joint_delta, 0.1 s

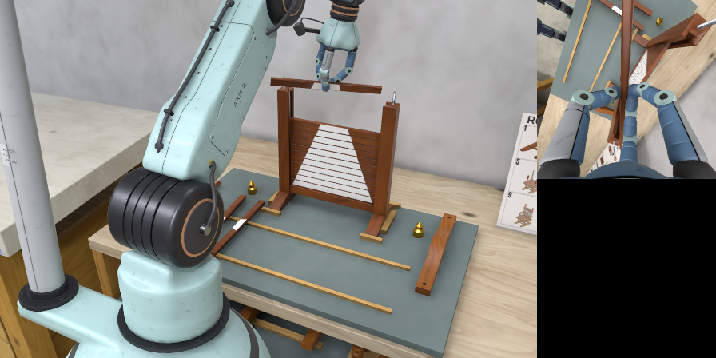R joints 4 36 56 9 87 -4, 589 -5 392, -9 15 -98, 100 -1 -9, 5, tips 0 -14 146, 11 2 145, 4 6 140. Torso joints 302. Base. Camera -459 -393 787, 77 40 -50, 45 -89 -3

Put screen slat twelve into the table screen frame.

R501448593499458506522t499531478i471482475m517480479 B500500500
